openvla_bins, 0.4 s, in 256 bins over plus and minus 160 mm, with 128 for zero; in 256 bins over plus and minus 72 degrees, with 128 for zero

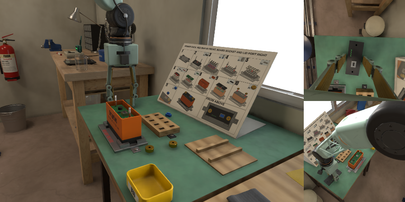R -127 3 859, -2 94 34, 92 -11 36, 74. Camera 325, 2 -94 -34

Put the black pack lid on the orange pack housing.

128 128 128 128 128 128 76
